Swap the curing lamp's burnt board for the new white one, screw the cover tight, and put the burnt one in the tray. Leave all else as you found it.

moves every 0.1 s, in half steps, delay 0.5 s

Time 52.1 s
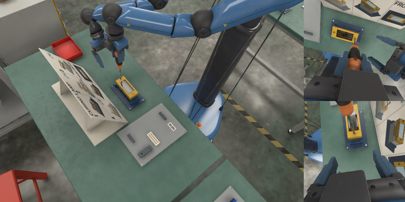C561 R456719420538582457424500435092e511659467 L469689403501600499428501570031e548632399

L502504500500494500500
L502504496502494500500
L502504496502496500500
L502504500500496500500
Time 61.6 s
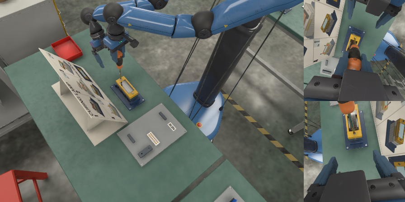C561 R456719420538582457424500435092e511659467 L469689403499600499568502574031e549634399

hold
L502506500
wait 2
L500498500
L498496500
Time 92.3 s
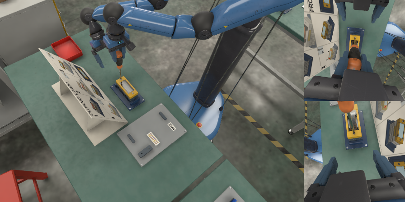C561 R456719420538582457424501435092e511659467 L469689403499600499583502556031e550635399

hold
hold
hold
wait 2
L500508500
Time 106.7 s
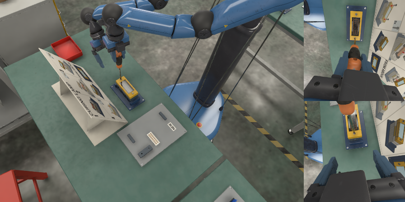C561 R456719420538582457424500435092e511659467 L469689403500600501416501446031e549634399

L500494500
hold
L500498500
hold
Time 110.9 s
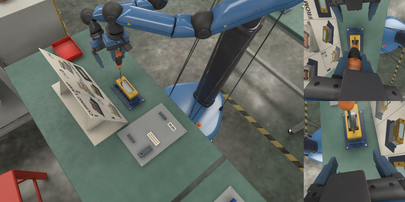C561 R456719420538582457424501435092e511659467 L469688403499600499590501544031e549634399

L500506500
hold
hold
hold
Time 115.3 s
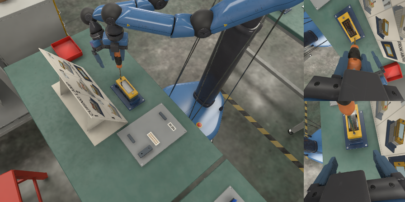C561 R456719420537582457424500435092e511659467 L469689403501600501400501492031e548633399

L502496500500502500500
L502496500500508500500
L502496500500508500500
L502496500
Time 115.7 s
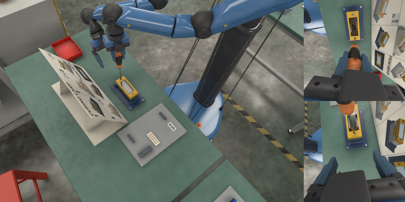C561 R456719420538582457424500435092e511659467 L469689403500600501411501455031e549634399

L502494500
L500494500
hold
L500498500
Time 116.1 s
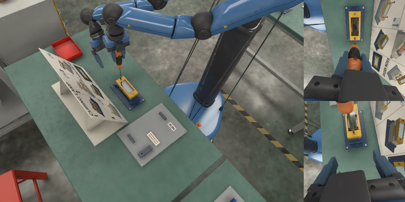C561 R456719420538582457424501435092e511659467 L469689403500600501410501456031e549634399

hold
hold
hold
hold
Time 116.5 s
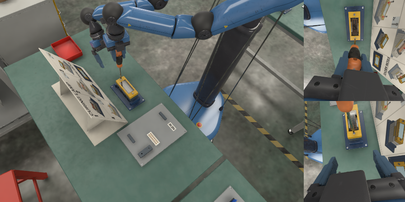C561 R456719420538582457424500435092e511659467 L470688403500600501410501457031e549634399

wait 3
L500498500500520500500
L500498500500554500500
L500498500500576500500
L502498502498582500500
L502498502498582500500
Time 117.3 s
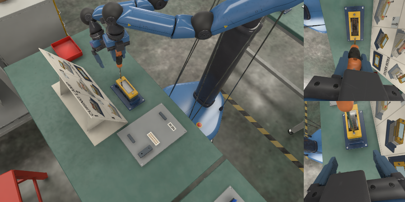C561 R456719420538582457424501435092e511659467 L470688403500600501410501457031e549634399

L500500500500582500500
L500500498500584500500
L500498498500584500500
L502498498500582500500
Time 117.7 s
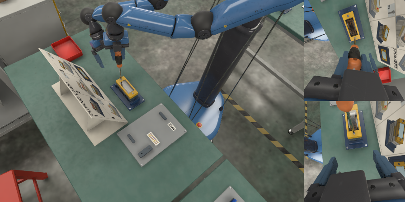C561 R456719420538582457424501435092e511659467 L469687403501600501400501498031e549634399

L500498498500582500500
L500498502498584500500
L500498504498584500500
L502500500500584500500
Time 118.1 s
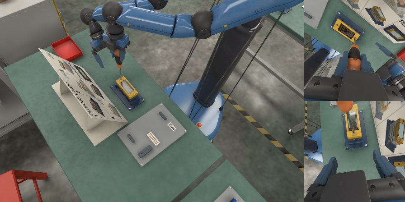C561 R456719420538582457424501435092e511659467 L469688403501600500419501558031e549634399

L502500498500584500500
L500498498500584500500
L502498502498582500500
L500500502498582500500
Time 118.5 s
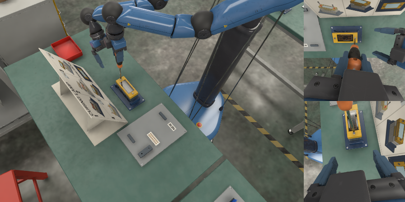C561 R456719420538582457424501435092e511659467 L469687403500600499470501595031e549634399

L498500500500584498500
L500498500500584500500
L500498500500582500500
L500498498500564500500
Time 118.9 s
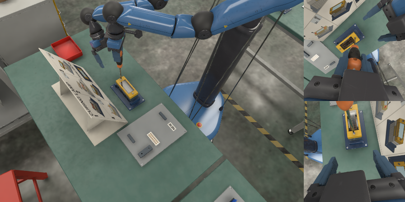C561 R456719420538582457424501435092e511659467 L469687403499600499533501594031e550635399

L500498498500530500500
hold
hold
L500498502500500500500
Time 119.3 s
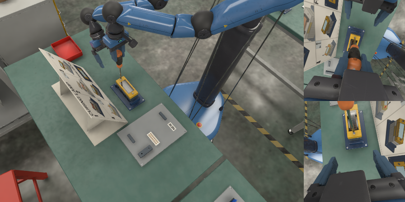C561 R456719420538582457424501435092e511659467 L469687403499600499583501556031e549634399

hold
hold
hold
hold
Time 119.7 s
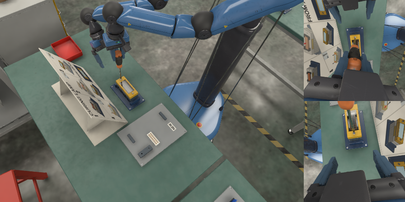C561 R456719420538582457424501435092e511659467 L469687403499600499593501537031e549634399

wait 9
L500500500
L500504500
L500504500
L500504500
L500504500
L500504500
L500504500
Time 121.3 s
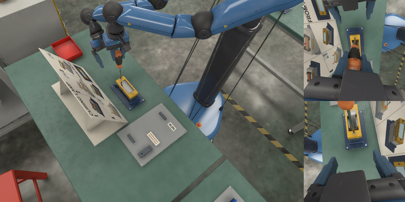C561 R456719420538582457424501435092e511659467 L469688403499600499593501537031e549634399

L500506500
hold
hold
L500504500
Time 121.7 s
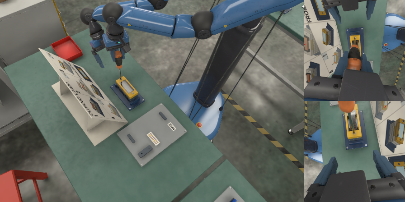C561 R456719420538582457424500435092e511659467 L469689403499600500593501537031e549634399

hold
L500506500
hold
L502508500
hold
L500510500500488500500
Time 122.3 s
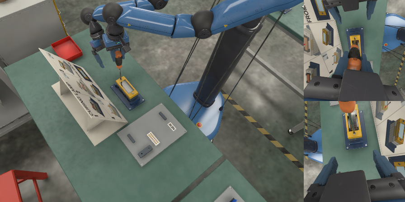C561 R456719420538582457424500435092e511659467 L469689403499600499593501537031e549634399

L500510500500468500500
L500508500500454500500
L500508500500448500500
L500508500500446500500
L500508500500446500500
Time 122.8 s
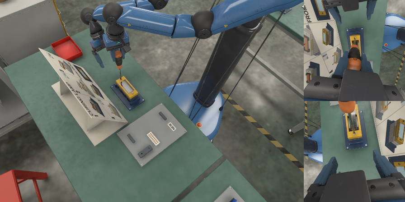C561 R456719420538582457424500435092e511659467 L469689403499600499592501539031e549634399

L500508500500448500500
L500508500500448500500
L500508500500446500500
L504508500500446502500
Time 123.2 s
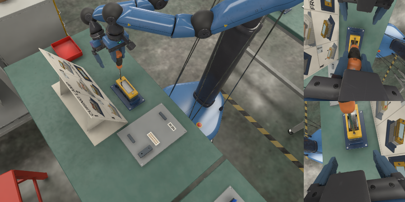C561 R456719420538582457424500435092e511659467 L469689403499600499574501568031e549633399

L504510500500448502500
L500510500500448500500
L502508500500448500500
L502508500500448500500
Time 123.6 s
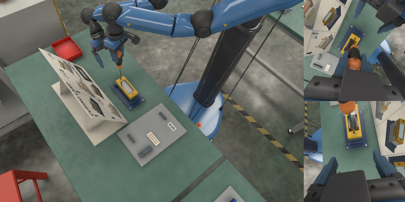C561 R456719420538582457424500435092e511659467 L469689403500600499541501591031e548633399

L502510498502446500500
L502510498502446500500
L502510500500448500500
L498508500500448498500
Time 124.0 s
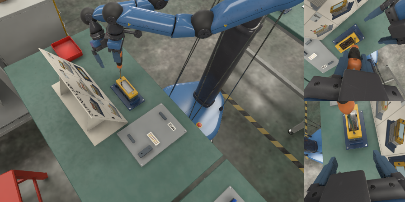C561 R457718420537582457424500435092e511659467 L469689403500600499502501600031e549634399

L498510500500446498500
L502510500500446500500
L502510500500448500500
L502510500500448500500
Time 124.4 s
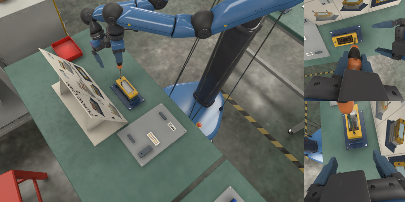C561 R456719420538582457424500435092e511659467 L469689403500600499463501593031e549634399

L502510500500446500500
L500508500500446500500
L500510500500448500500
L500510500500448500500
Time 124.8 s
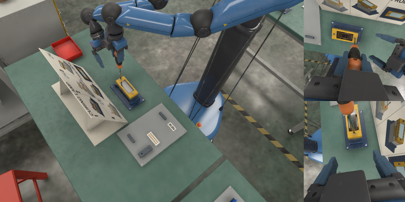C561 R456719420538582457424500435092e511659467 L469689403501600499430501571031e548633399

L500510500500448500500
L504510500500446502500
L504510500500446502500
L500510498502448500500
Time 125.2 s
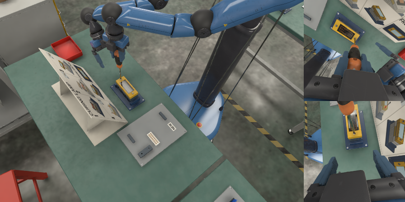C561 R457719420538582457424500435092e511659467 L469689403501600500407501538031e548633399

L502510498502448500500
L500510500500446500500
L502504500500460500500
L502498500500486500500
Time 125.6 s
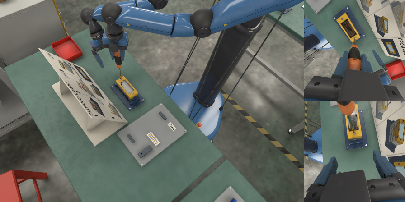C561 R456719420538582457424500435092e511659467 L469689403500600500400500499031e549634399

L502496500500504500500
L498496500500510498500
hold
L502496500500502500500
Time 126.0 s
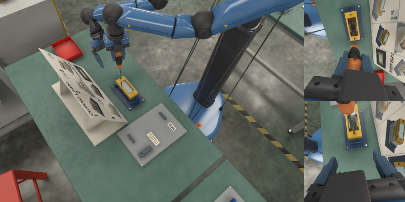C561 R456719420538582457424500435092e511659467 L469689403500600501408501461031e549634399

L502494500
L500494500
L500496500
hold
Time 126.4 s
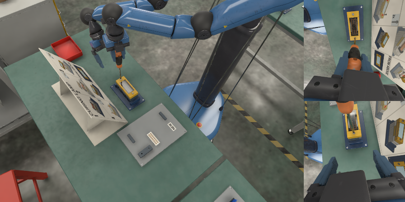C561 R456719420538582457424501435092e511659467 L469688403501600501407501462031e548633399

hold
hold
L500498500
hold
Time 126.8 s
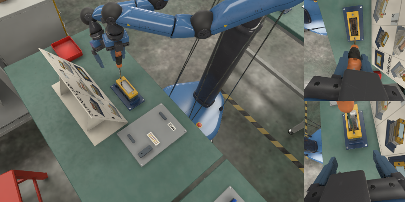C561 R456719420538582457424501435092e511659467 L469688403501600501407501463031e549633399

hold
L500498500500520500500
L500498500500554500500
L500500500500576500500
L502500500500582500500
L502498500500582500500
L500498500500582500500
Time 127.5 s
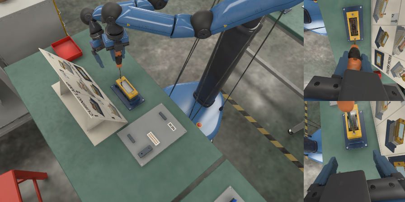C561 R456719420538582457424501435092e511659467 L469687403501600501405501469031e548633399

L500500500500584500500
L500500500500584500500
L502500504498584500500
L504498504498582502500
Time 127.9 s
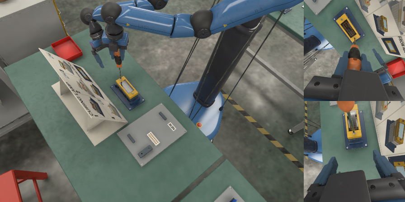C561 R456719420538582457424501435092e511659467 L469687402501600500404501528031e548633399

L502498500500582500500
L502498498500584500500
L500498498500584500500
L500500498500584500500
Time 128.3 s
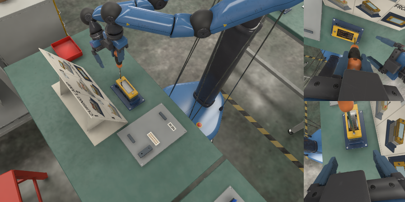C561 R456719420538582457424501435092e511659467 L469688403501600499440501580031e548633399

L500498498500584500500
L500498500500582500500
L500498502498582500500
L500500502498584500500
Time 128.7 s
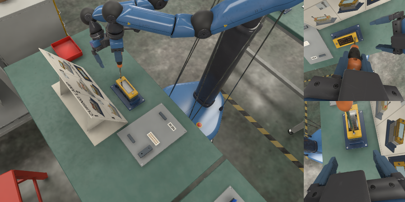C561 R456719420538582457424500435092e511659467 L469687403500600499500501600031e549634399

L500500500500584500500
L502500500500584500500
L500498500500564500500
L500498500500530500500
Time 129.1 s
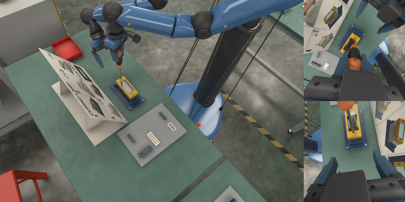C561 R456719420538582457424501435092e511659467 L469687403499600499560501580031e549634399

hold
L502500500
hold
hold
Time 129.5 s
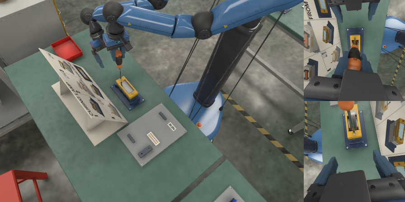C561 R456719420538582457424501435092e511659467 L469687403499600499594501534031e549634399

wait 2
L500502500
L500504502
L502506502
L502504500
L500504500
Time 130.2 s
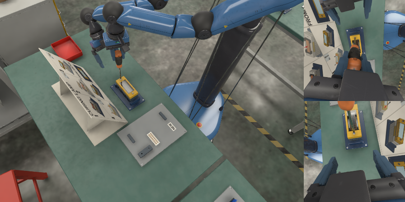C561 R456719420538582457424501435092e511659467 L469687403499600499595502531031e550634399

L500506500
hold
L500506498
L500504498
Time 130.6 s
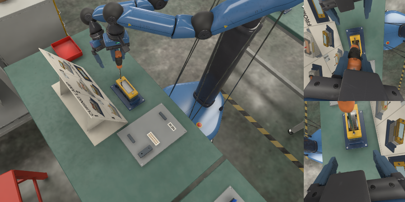C561 R456719420538582457424500435092e511659467 L469688403499600499595502531031e550635399

hold
hold
L500506500
hold
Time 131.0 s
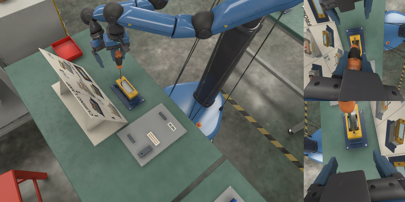C561 R456719420538582457424500435092e511659467 L469688403499600499595502531031e549634399

L500508500
hold
L500508498500488500500
L500508500500468500500
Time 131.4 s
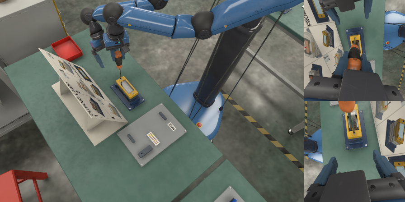C561 R456719420538582457424500435092e511659467 L469689403499600499595501531031e549634399

L500510500500454500500
L500508500500448500500
L500508500500446500500
L500510500500446500500
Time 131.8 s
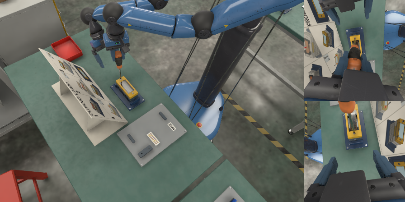C561 R456719420538582457424500435092e511659467 L469689403499600499594501534031e549634399

L500510500500448500500
L500508500500448500500
L500508500500446500500
L500508500500446500500
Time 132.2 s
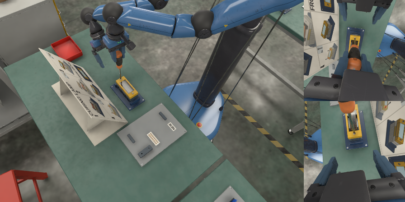C561 R457719420538582457424500435092e511659467 L469689403499600499575501566031e549634399

L500508496502448500500
L500508496502448500500
L500508500500446500500
L500508502498446500500
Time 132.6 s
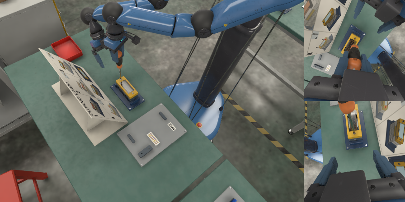C561 R456719420538582457424500435092e511659467 L469689403500600498543502590031e549633399

L502508500500448500500
L504508500500448502500
L500510500500446500500
L500510500500446500500
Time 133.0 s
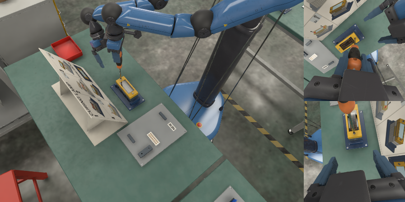C561 R456719420538582457424500435092e511659467 L469689403500600499504501600031e548633399

L500508500500448500500
L500508500500448500500
L502510496502446500500
L500510496502446500500
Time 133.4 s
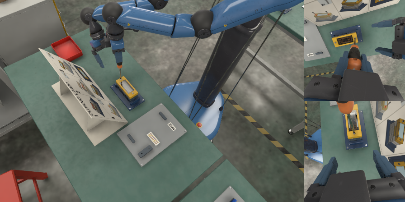C561 R456719420538582457424500435092e511659467 L469689403501600499465501594031e548633399

L500508500500448500500
L500508502498448500500
L502510500500446500500
L500510500500446500500
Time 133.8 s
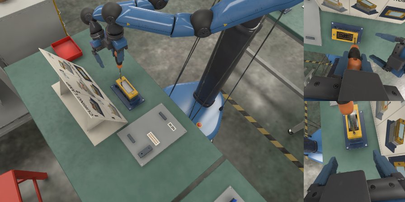C561 R456719420538582457424500435092e511659467 L469689403501600500431501572031e548633399

L500510500500448500500
L500510500500448500500
L504508500500446502500
L504510500500446502500
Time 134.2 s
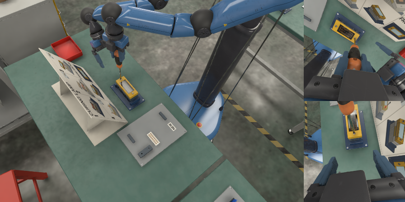C561 R456719420538582457424500435092e511659467 L469689403501600500408501540031e548633399

L500510500500448500500
L500508500500448500500
L502504500500460500500
L502498500500486500500
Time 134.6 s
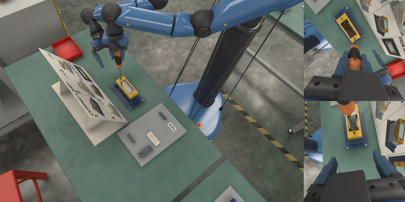C561 R456719420538582457424500435092e511659467 L469689403501600500400501501031e549633399

L498496500500504498500
L498496500500508498500
L502496500500506500500
L502496500
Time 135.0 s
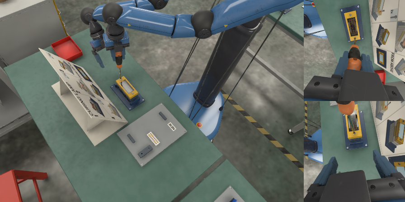C561 R456719420538582457424500435092e511659467 L469689403500600500406500465031e549634399

L502494500
L500494500
L500496500
hold
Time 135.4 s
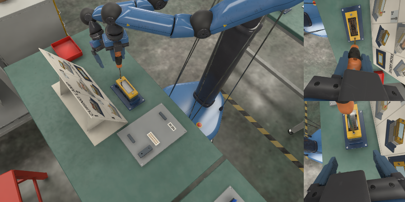C561 R456719420538582457424501435092e511659467 L469688403501600501405501469031e549634399

hold
hold
hold
hold
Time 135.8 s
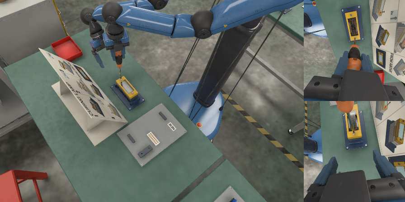C561 R456719420538582457424501435092e511659467 L469687403501600500405501469031e549634399

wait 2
L500498500500520500500
L500498500500554500500
L502498500500576500500
L502498500500582500500
L502500500500582500500
